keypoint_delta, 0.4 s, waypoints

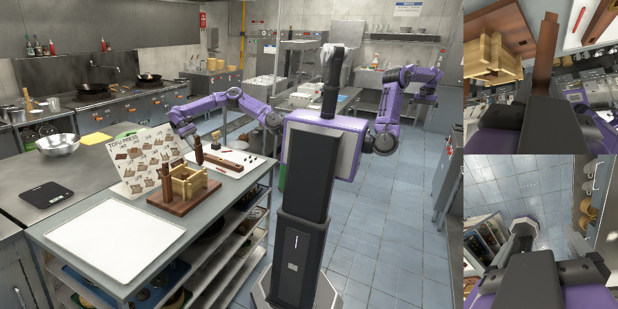R 990 427 1451, 0 100 0, 86 0 -52, 94. L -179 613 1445, 57 71 -41, 77 -27 58, 35. Base. Camera 805, 1 42 91, 100 -2 0

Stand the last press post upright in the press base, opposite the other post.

R500500500 L498516459508481489534462485 B500500500
